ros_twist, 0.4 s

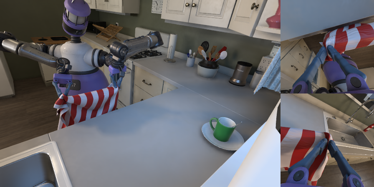R 499 150 1073, 83 43 -36, 52 -83 20, 3. L 321 369 1069, -9 -8 -99, 71 -71 0, 2. Camera 1100 587 1471, -87 -9 -49, -14 99 7

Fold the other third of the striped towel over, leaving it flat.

right_twist: {linear: {x: 0.067, y: 0.105, z: -0.110}, angular: {x: -0.13, y: 0.06, z: 0.14}}
right_gripper: {position: 0.006}
left_twist: {linear: {x: 0.067, y: 0.105, z: -0.107}, angular: {x: 0.09, y: -0.10, z: 0.00}}
left_gripper: {position: 0.000}
